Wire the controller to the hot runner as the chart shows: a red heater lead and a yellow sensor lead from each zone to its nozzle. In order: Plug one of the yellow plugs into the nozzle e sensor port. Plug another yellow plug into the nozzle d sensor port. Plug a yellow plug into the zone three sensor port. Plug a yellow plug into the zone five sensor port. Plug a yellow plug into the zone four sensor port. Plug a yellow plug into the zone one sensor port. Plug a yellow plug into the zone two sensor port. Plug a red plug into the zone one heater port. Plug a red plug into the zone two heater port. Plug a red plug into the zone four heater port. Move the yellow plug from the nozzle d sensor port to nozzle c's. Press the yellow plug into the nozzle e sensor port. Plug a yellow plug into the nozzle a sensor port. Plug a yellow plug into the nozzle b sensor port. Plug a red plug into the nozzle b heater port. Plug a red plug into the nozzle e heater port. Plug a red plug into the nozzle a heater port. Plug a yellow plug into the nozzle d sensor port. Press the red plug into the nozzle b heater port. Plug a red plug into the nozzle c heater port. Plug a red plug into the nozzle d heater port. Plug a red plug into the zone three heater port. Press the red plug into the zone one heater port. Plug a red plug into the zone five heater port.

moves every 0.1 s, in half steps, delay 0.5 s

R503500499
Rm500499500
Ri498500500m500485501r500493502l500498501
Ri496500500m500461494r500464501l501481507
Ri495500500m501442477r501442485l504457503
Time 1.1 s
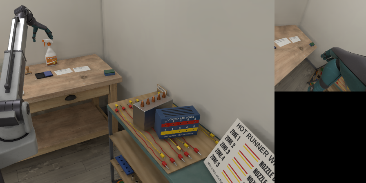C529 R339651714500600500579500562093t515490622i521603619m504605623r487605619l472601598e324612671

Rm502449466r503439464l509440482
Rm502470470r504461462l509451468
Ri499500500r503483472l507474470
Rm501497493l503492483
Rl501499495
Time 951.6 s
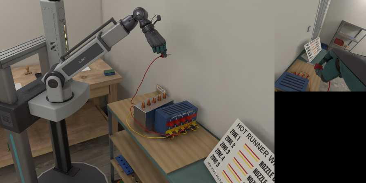C529 R539627584530594514545499410000t516540621i516564622m507532570r492529564l483531557e488596600

R538516519503464499500
R538520516501464498500
R537522513501464498500
R535524512501464498500
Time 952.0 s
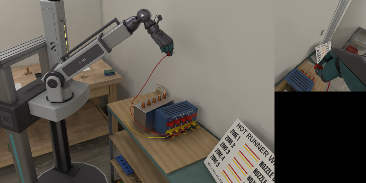C529 R546628590524595522567500426000t516540621i516564622m507532570r492529564l483531557e493596597

R538532509502464501500
R543540500502466501500
R551554489501468498500
R556564482501468498500
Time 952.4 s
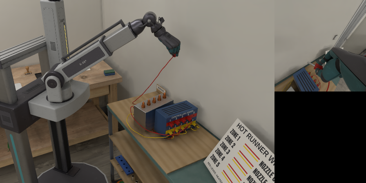C529 R555631595517594528585500447000t516540621i516564622m507532570r492529564l483531557e500599594

R559574477500468500500
R560580473502468501500
R556582470502468501500
R551580472501470498500
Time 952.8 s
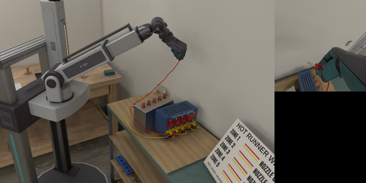C529 R563638598509594532596500472000t516540621i516564622m507532570r492529564l483531557e509604588

R544578474501474498500
R538576475500478500500
R536576479500482500500
R533576479500484500500
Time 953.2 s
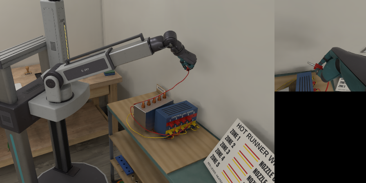C529 R575653594500594533600501497000t516540621i516564622m507532570r492529564l483531557e524616578

R531576480500484500500
R530578481500484500500
R527580482501484498500
R521578483499484497500
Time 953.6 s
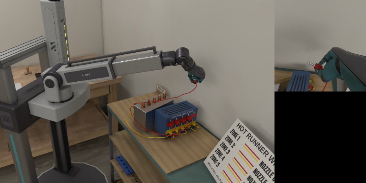C529 R585670589494594533598500518000t516540621i516563622m507532570r492529564l483531557e538631569

R515564486498488499500
R510542490500492500500
R504520493
hold
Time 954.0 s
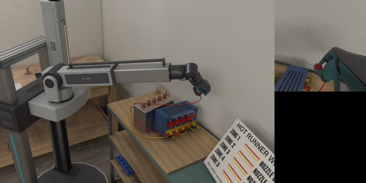C529 R591686586490594532596501529000t516540621i516563622m507532570r492529564l483531557e548645563

R499500497
hold
hold
hold
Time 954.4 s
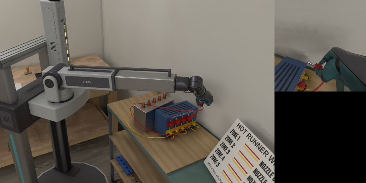C529 R596702583487594531592500540000t517540621i516563622m507532570r492529564l483531557e554658559

hold
hold
Rt504535479
hold
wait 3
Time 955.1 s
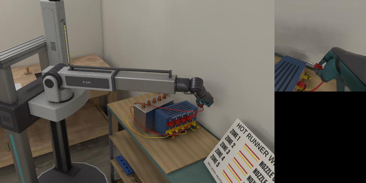C529 R596703582487594531592500540000t517539621i516563622m507532570r492529564l483531557e554658559

hold
hold
hold
hold
hold
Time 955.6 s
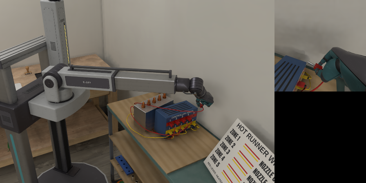C529 R596703582487594531592500540000t517539621i516563622m507532570r492529564l483531557e554658559

hold
hold
hold
hold
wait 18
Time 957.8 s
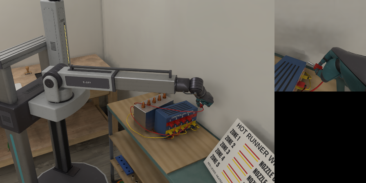C529 R596703582487594531592500540000t517539621i516563622m507532570r492529564l483531557e554658559

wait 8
Rt503536478
hold
hold
hold
hold
hold
hold
hold
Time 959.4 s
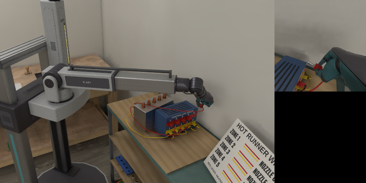C529 R596703582487594531592500540000t516539621i516563622m507532570r492529564l483531557e554658559

hold
hold
hold
hold
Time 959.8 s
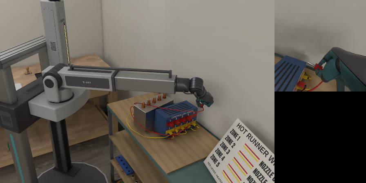C529 R596703582487594531592500540000t515539621i516563622m507532570r492529564l483531557e554658559

hold
hold
hold
hold
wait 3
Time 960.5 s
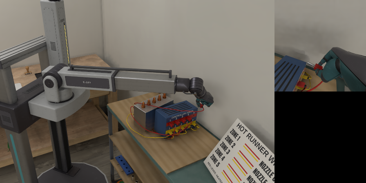C529 R596703582487594531592500540000t515539621i516563622m507532570r492529564l483531557e554658559

hold
Rt506536478
hold
hold
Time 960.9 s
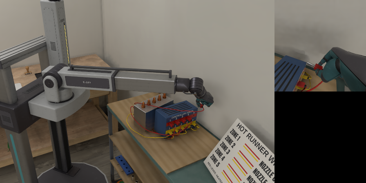C529 R596703582487594531592500540000t515539621i516563622m507532570r492529564l483531557e554658559

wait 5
R499500497
R501506498t507536478i508459478
R501510498500498500500
R501510498
R501510498
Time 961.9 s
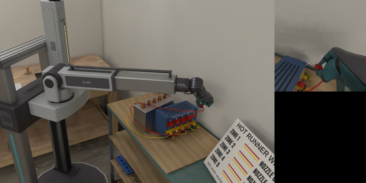C529 R596703582487594531592500540000t515539621i516563622m507532570r492529564l483531557e554658559

R500510500
R500510500
R499510497499498502500
R499510497
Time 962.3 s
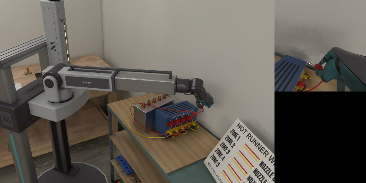C529 R596704583487594530592500540000t515539621i516563622m507532570r492529564l483531557e554659559

R501510498
R501510498
R501510498
R499510497500498500500
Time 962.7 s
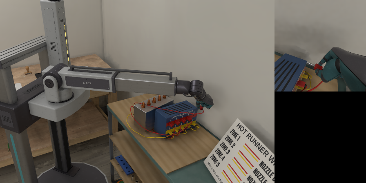C529 R596707583486594530591500541000t515539621i516563622m507532570r492529564l483531557e555662559

R499512497
R501512498
R501510498
R501508498t508536478
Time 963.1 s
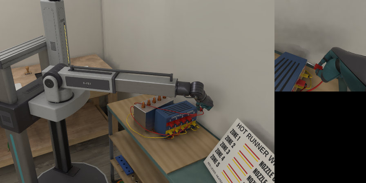C529 R596709583485594530591501541000t515539621i516563622m507532570r492529564l483531557e555664559

R501510498500498500500
R500510500
R500510500
R499510497
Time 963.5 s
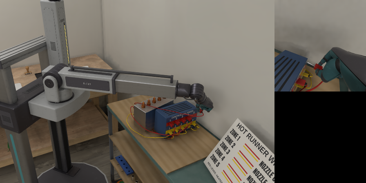C529 R596712583485594530591501542000t515539621i516563622m507532570r492529564l483531557e556666559

R499510497
R501510498499498502500
R501510498
R501510498t503536478
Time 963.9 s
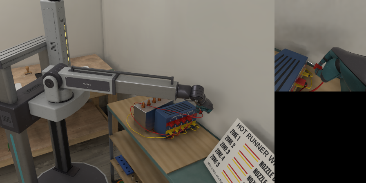C529 R597714583485594529590501543000t518538622i516562622m507532570r492529564l483531557e556668559

R501510498
R500510500
R498510499500498500500
R499510497
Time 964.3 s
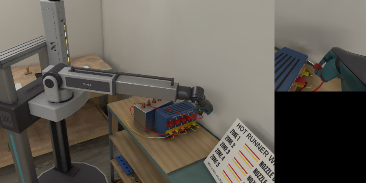C529 R597717583484594529590502544000t519538622i516562622m507532570r492529564l483531557e557670559

R501510498
R501510498
R501510498
R501510498502498501500
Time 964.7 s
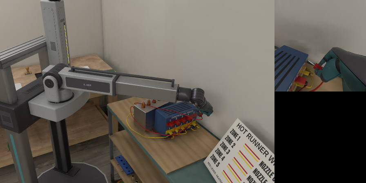C529 R597719583484594529590502544000t518538622i516562622m507532570r492529564l483531557e557672559

R500512500
R500512500
R501510498
R499510497499498502500t502536478
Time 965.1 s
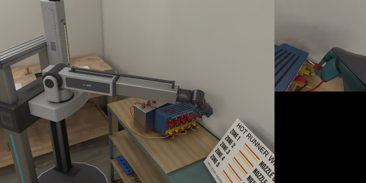C529 R597722583483594528589502545000t518538622i516562622m507532570r492529564l483531557e558674559

R499510497
R501510498
R501510498
R500510500
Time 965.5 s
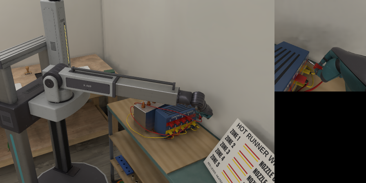C529 R597724584483594529589503545000t518538622i516562622m507532570r492529564l483531557e559676559

R500510500500498500500
R501510498
hold
hold
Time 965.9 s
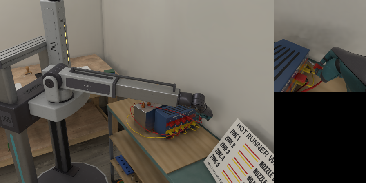C529 R597727583482594528589504546000t518538622i516562622m507532570r492529564l483531557e559678559

hold
hold
hold
hold
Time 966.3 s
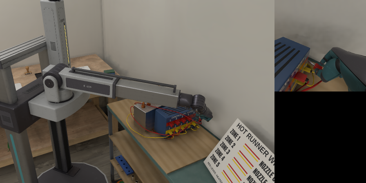C529 R598729584481594528588504547000t518538622i516562622m507532570r492529564l483531557e560680559

Rt501536478
hold
hold
hold
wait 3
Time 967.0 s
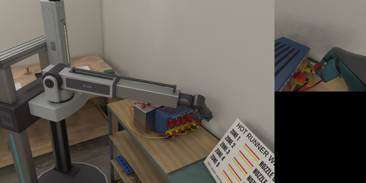C529 R598729584481594528588504547000t518538622i516562622m507532570r492529564l483531557e560680559

R498498499497498498500
R496496502492490494500
R496494507488488492500
R497496505493492496500
